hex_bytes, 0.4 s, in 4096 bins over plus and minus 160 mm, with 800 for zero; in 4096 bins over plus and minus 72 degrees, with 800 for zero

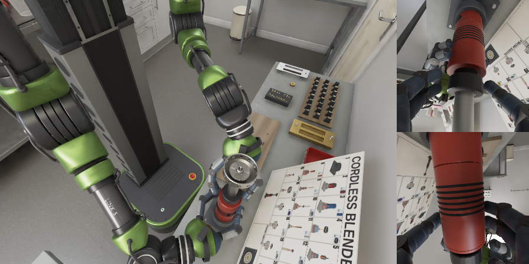R 80 535 172, 61 14 78, -78 1 62, 53, tips 0 -36 145, 12 35 146, -12 35 146. L 82 480 183, -19 78 -60, 96 2 -28, 59, tips 0 39 145, 12 -37 147, -12 -37 147. Base. Camera 1434, 0 79 61, 100 0 0

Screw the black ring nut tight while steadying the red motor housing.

800816803A02802848B1F8008008008008008008008008007F37F680257E7EF4FF8718007F780D800800800800800800800800800
